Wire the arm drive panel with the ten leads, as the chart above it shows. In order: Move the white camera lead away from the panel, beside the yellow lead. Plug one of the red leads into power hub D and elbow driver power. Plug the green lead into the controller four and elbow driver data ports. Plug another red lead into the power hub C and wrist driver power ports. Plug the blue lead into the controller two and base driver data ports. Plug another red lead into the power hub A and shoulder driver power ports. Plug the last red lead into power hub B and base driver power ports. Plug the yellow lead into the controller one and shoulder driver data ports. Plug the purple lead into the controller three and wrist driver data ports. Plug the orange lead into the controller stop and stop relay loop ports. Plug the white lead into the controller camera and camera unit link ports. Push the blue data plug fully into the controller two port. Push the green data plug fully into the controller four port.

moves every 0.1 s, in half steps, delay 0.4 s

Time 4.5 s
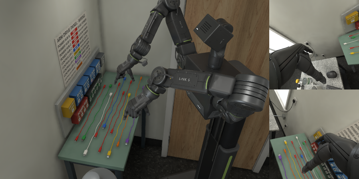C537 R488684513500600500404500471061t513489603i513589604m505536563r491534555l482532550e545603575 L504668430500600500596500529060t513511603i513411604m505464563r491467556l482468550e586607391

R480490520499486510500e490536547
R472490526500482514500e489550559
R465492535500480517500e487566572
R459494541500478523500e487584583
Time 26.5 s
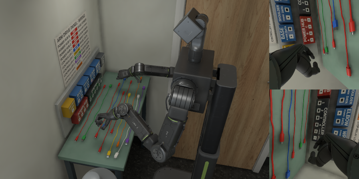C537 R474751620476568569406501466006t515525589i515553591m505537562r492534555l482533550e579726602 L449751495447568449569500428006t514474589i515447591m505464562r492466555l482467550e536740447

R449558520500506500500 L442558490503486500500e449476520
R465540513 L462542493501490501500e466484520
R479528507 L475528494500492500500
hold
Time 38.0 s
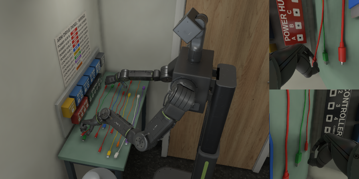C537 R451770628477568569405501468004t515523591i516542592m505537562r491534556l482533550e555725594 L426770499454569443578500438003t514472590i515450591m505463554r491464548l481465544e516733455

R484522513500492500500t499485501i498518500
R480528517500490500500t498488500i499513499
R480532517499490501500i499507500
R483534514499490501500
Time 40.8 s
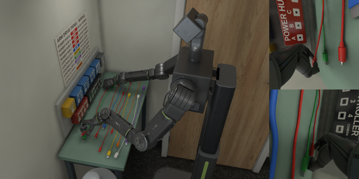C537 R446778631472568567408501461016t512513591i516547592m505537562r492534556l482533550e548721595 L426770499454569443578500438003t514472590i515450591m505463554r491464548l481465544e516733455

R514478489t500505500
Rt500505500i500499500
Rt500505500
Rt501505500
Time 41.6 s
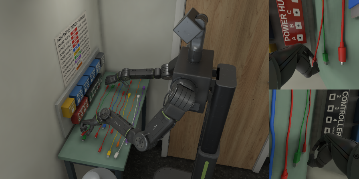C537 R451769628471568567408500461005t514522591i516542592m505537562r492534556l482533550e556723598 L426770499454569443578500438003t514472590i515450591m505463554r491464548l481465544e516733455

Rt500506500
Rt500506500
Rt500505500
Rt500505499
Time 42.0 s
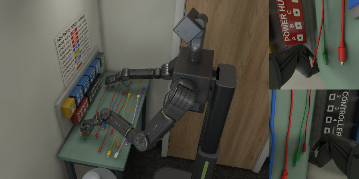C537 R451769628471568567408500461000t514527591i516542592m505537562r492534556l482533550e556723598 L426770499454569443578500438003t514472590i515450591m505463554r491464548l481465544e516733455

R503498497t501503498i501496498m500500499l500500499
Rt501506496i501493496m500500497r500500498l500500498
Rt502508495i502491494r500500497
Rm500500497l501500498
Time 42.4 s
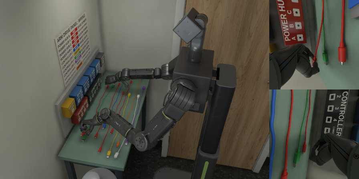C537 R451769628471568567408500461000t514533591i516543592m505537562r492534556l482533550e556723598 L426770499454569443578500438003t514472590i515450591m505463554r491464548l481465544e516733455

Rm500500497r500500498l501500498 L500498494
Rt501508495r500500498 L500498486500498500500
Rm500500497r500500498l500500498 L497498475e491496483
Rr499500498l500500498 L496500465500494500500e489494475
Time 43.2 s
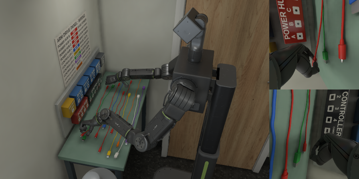C537 R451769628471568567408500461000t514534591i516542591m506537556r492534551l483533546e557723598 L425770497455568443579500438003t514472590i515450591m505463554r491464548l481465544e516733454

Rr500501499 L499498476
Rr500501499l500501499
hold
hold
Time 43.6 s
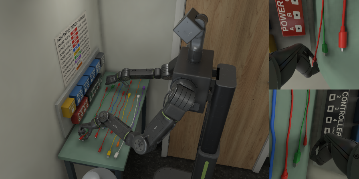C537 R451769628471568567408500461000t514534591i516542591m506537554r492534549l482534544e557723598 L424770490457569441581500441003t514472590i515450591m505463554r491464548l481465544e515732450

Rr499501499
hold
hold
R496504490500502500500t501507496i501494496m500500501r500500501l500500501
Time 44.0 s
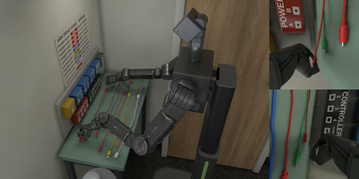C537 R451769628471568567408500461000t514534591i516542591m506538552r491535547l482535543e557723598 L424770488458568441582500442003t514472590i515450591m505463554r491464548l481465544e515732449

R489512483500504500500t501500498i500502498m500500503r500500503l501499503
R482522473500506500500t500492500i499511500m500500505r500498507l501498506
R476528468500508500500t500488502i498514501m500498507r500499505l500499503
R476532465500508500500t500490502i498511501m500499507r500500502l500500502
R474534466500508500500t500495500r500500502l500500501
R483532475
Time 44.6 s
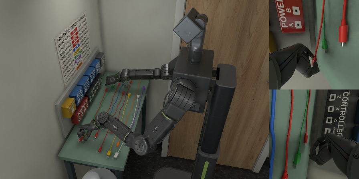C537 R450770627472568568408500461000t515534590i518542591m506538554r491535548l482535544e556724597 L424770488458568441582500442003t514472590i515450591m505463554r491464548l481465544e515732449

R490532484l500500501
R499526493r500500501l500500501
R501518496r500500501l500500501
hold
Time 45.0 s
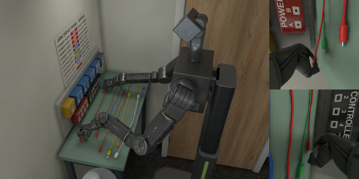C537 R446775623475568569406500465010t515523591i515556591m506536562r491534553l482533548e550726590 L424770488458568441582500442003t514472590i515450591m505463554r491464548l481465544e515732449

Rt500503500i500497500l501500501
R503500497t500505500i500495500
R503500494
Ri501495500
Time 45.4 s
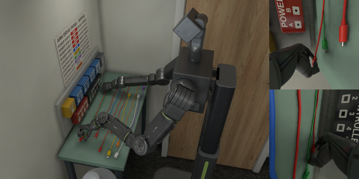C537 R445780621476568569406500467011t515523590i515556591m506537562r491534555l482533549e547726586 L424770488458569441582500442003t514472590i515450591m505463554r491464548l481465544e515732449

Rt501497500i501495500
Rt501500499i501497499
R503498500t501505497i501494497m500500498r500500498l500500498
R503494500t501510496i501492496m500500497
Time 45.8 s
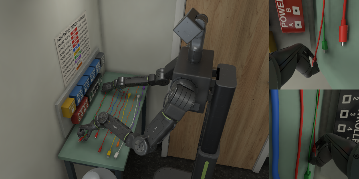C537 R445780621476568569406500467005t514527591i515552592m506537562r491534555l482533550e547726586 L424770488458569441582500442003t514472590i515450591m505463554r491464548l481465544e515732449

R503484497r500500497
R504472496t501506498i501496498m500500497l501500498
R508462492t501504499i501497499r500500498
R514454489m500500497r500500498l500500498
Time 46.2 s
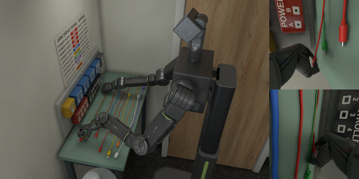C537 R445780620476568569406500467004t514526590i516549591m506537562r491534555l482533549e547726586 L424770488458569441582500442003t514472590i515450591m505463554r491464548l481465544e515732449

R518452484i500497499r500500498l500500498
R518456484m500500498r500500498
R517466486t500505497i500496498m500500498r500501498l500501498
R511478491t501506497i501495498m500500498r500501498
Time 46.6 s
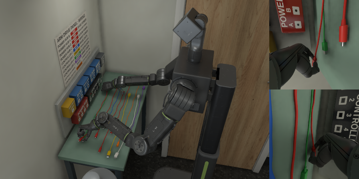C537 R446776620476568569406500467003t515527591i516548591m506537558r492534552l483533547e550727587 L424770488458569441582500442003t514472590i515450591m505463554r491464548l481465544e515732449

Rt500504498i500497499m500501498
Rm500501499r500501499
hold
Rm500500501
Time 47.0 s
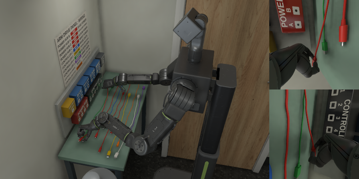C537 R448770618475568569406500466003t514527590i515549591m506537555r492534549l482534544e554728589 L424770488458568441582500442003t514472590i515450591m505463554r491464548l481465544e515732449

hold
R503496497501500501500 L504498499
R507486490504500501500 L510492504499504501500
R513472479508502503500 L518484513496508504500
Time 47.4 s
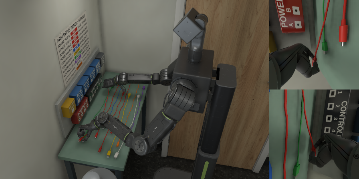C537 R448769617476568569406500467004t514527590i515549591m506538554r492535548l482534544e554728589 L424770488458569441582500442003t514472590i515450591m505463554r491464548l481465544e515732449

R520454466514502506500 L531474523493516504500
R527436453521504507500 L541466532490520507500
R531418438525502508500i501496498 L551458545489528509500
R531406424527500510500t501505498i501495497m500500499 L555456558490532510500t500495498i501504498
R522402407523494508500t501506498i501494497r500501499l500501499 L551462573492538508500i501505497
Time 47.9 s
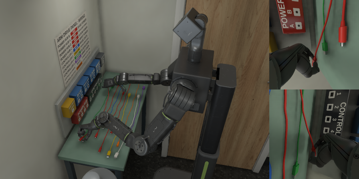C537 R449768616475567570406500467004t514527590i515549591m506538555r492535548l482534544e555729588 L425769489456568441581500441003t514472590i515450591m505463554r491464548l481465544e516732448

R511402395516488507500t501507497i501494497 L543472585496540507500t500494497i501506497m500499499r500500499l501500499
R501402388510482504500t501508496i501493496m500500499 L536480592497542506500t500493497i501507497
R496404385508480503500 L533486595499542504500t501492496i502507496r500499499
R491410390506476500500t501509496i501492496 L533486598499542504500i501508496
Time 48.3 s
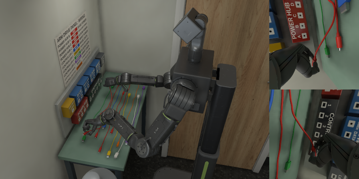C537 R453756608473557578405500467003t514527590i515548591m506538554r492535548l482534544e561732585 L432763495446563444572500431003t514472590i515450591m505463554r491464548l481465544e519733445

R489418398503470497500 L533484598499542504500t502491496
R486442426496464493500i502492496 L531486599499542504500
R483468458490460487500 L530488598497544503500
R482488484487458482500 L527490595499544501500e466482523
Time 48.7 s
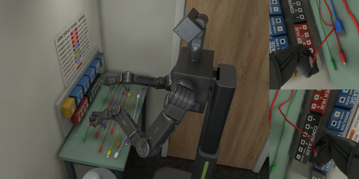C537 R454741592465550579408500460003t514527590i515548591m506538553r492536547l482535543e560734581 L437759510433559456555500417003t513472590i515450591m505462553r491464547l482465543e519734446

R479496496484456479500 L523492588500542497500
R480500500484454479500 L511496571500538489500
R480500500483454477500 L502502552500536480500
R480500500482454479500 L493506538500534475500
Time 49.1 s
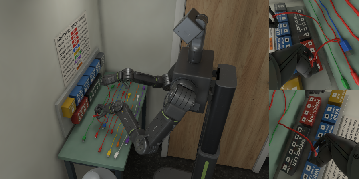C537 R451731578454552572416502445003t514527590i516548591m506538553r492536547l482535543e556732582 L442757526423557471535500406003t513472590i515450591m505462553r491464547l482465543e517733450

R479500501482454479500 L489508531501534473500
R479500504483454480500 L486508528503534472500
R479498510484454482500e463456528 L487508527501534470500
R480498514486454483500 L487508527501532470500
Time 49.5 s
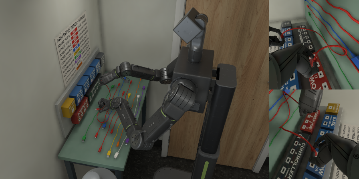C537 R447732577445564553435506425003t514528590i517548591m506538553r492536547l482535543e551724593 L444757540422561489512498401003t513472590i515450592m505462553r491464547l482465543e509728453

R482496518486452486500 L484506527500532472500
R483496520486454486500 L480506525501530473500
R484494518487458487500 L475506525501528476500
R487494516490464490500 L465506521501520482500
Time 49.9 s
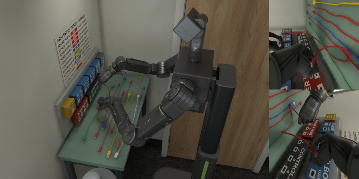C537 R443732577442573536453506412002t514528590i517548591m506538553r492536547l482535543e547718598 L443759545429571502495497400003t513471590i515450591m505462553r491464547l482465543e502722453

R490494510493470493500t503508497 L458506517501512487500
R494496506494480494500 L462504510501506493500
R497496503496486496500t503506498i500495497e479478499 L473502504
Rt502503499i499497498 Lt502493497i502507496
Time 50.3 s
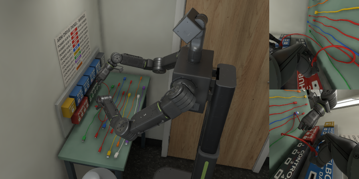C537 R440733580442580516477502403002t514528590i517548591m506538553r492536547l482535543e541712600 L440761550441580512478499402002t513471590i515451591m505462553r491464547l482465543e493714457

Rm500500501l500500501 L496498499t502495499i501505498
Rr500499501 L500498500t502496499i501504498
Lm500501501r500501501l500500501
Lt500496498
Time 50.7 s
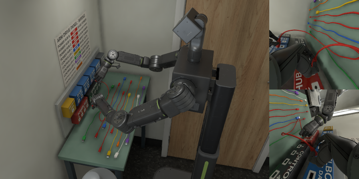C537 R439732581443582504491499400003t515527591i517548591m506538553r492536547l482535543e536707600 L434763552447583516473501404002t513471590i515451591m505462553r491464547l482465543e490709464

Lt500496498l500501501
hold
R501500499501504493500e489484503 L501498496501494507500
R499502499501508484500 L500496494501490513500
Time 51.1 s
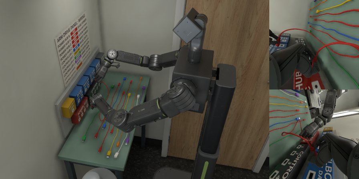C537 R439732581443582503492499400003t516527591i515548591m506538554r492535548l481535544e536707600 L433763553447583516473501404003t514472591i516451591m505462553r492464547l482465543e490709465

R497504500501510482500e479470501 L499496493501486516500
R496502499501510482500t499504498m500500501l501499501 L500496494501488516500
R493502499 L496498496
R489500500 L490498499
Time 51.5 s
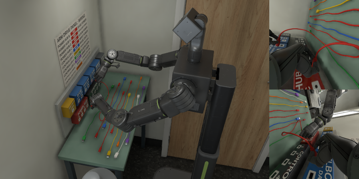C537 R438732581444583504491499400003t516527591i515548591m506538554r492535548l481535544e536707600 L433763553446583516473501404002t514472591i516451591m505463554r492465548l482466544e490709465

R484498501 L487498501
R482498501 L484498501501498501500
R483498500 L487498501
R486498500 L489498500
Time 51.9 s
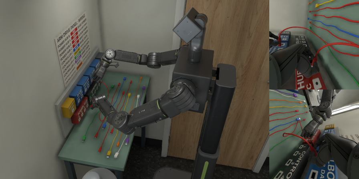C537 R438733581453588507486500401003t515527591i515548591m506538555r492535548l482534544e532702600 L432762552439578512480500402002t514472591i516451591m505463554r492465548l482466544e491710463

R492498500 L494496500
hold
Rt500505498i501495498
Rt500506498m500500499l500501499
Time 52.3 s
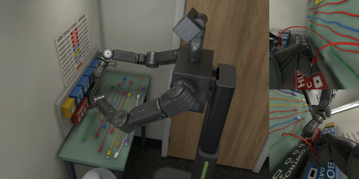C537 R434733582453588507486500401003t515527591i515548591m506538555r492535548l482534545e529700598 L429762552438578512480500402002t514472591i516451592m505463554r492465548l482466544e491709465

Ri501494497r500501499
Rt499508497i501493496m500500498
Ri502492496l500500499
Rt500509496
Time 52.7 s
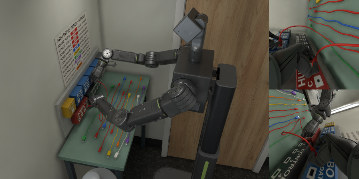C537 R434733582453588507486501401003t515527591i515548591m506538555r492535548l482534544e529700597 L429762552438577512481500402002t514472591i516450592m505463554r492465548l482466544e491709466

R497498500501500504500r499500499 L499500499500500503500
R499496499503500517500 L500500500500500506500
R499496499504498527500t499509496 L500500500501500510500
R499494499506498534500 L500500500503500511500t501495498m500500501
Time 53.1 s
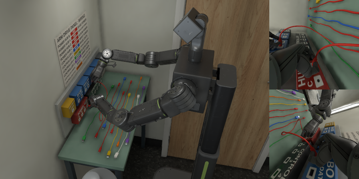C537 R434733582453588507486501401003t515527591i516548591m506538553r492536548l482535543e528700597 L429762552438577512481500402002t514472591i516450591m505463554r492465548l482466544e491709466

R499494499507498535500 L500500497503500514500t501494497i500505498m500499500
R499494499507498535500 L500500497503500514500t500495498i500503499
R499496499506498531500 L500500497503498511500
R499496499 Li501504498
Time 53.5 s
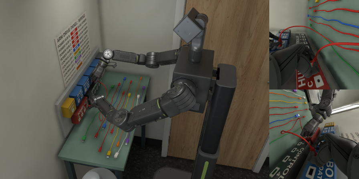C537 R433733582445583508486501401003t516527591i517548591m506538553r491536547l482535543e532703599 L428762553436575512481500402002t514472590i516451591m505463554r492465548l482466544e491710465

Lt501494498i501505498
Lt501493497i501506497r500499499l500499499
Lt501494498i501505498m500500499
Lt500494497i501506497
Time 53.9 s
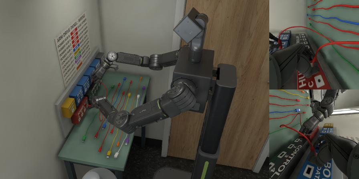C537 R433732582433573510487502401003t516527591i517548591m506538553r491536547l482535543e536707600 L428762553431571513481499402003t515472590i515450592m505462554r492465548l482466544e492711465

Lt500493497i501507497
R497498497t500515492i501487492m500500501r500500501 L497498497t501487493i502512493
R492498497t501522486i502482486l500500501 L493498499500502500500t503480488i504518488m500501501
R490498499i503481486 L487498499t503478486i504520486
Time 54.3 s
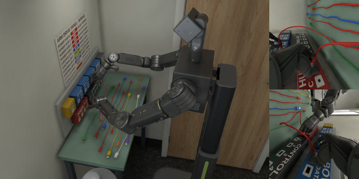C537 R433732582430570511487502401003t516527591i518548591m506538553r491536547l482535543e538708600 L428762553430570513481500402003t515472590i515450592m505462554r492464548l481465543e493712464

R487498501t501523485i504480485r500500499 L486500500m500500499
R486498503500498500500m500500499l500500499 L484500499m500499499
R483498503 L484500499500502500500t502478485
R482498504 L483500500
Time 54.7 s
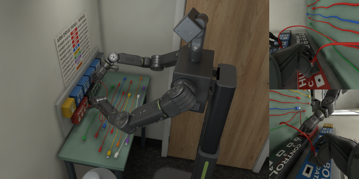C537 R433732582430570511487502401003t516527591i516548591m506537553r491536548l482535543e538708600 L428762553430570513481500402002t515471590i517451592m505462553r492464547l481465543e493712465

R482500501 L482502499
R484500501501500501500 L484500499
hold
hold
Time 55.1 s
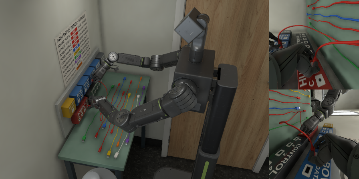C537 R432732582429570510488502401003t517527591i516548591m506538553r491536547l481535543e536707599 L427762553430570514480500402002t516471591i516450591m505462553r492464547l481465543e492710466

hold
hold
hold
hold
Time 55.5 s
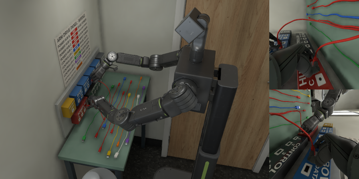C537 R431732583429570510488502401003t518528591i516548591m506537553r491536547l481535543e535707599 L426762553430570515479500402002t516471590i516450591m505462553r492464547l481465543e491709467

R494502500 L493502499
R500502500t499517490i503484490 L497502497t500483490i503516490
R501502499t499506497i501494497 L499502496t500494497i501506497
R501502499t500499500i501500500 L500502497t500501500i500499500
R501500499t500499500i500501500 L499500496t500502500
R501498499t500498500i499502500 L501498496t500503500i500498500
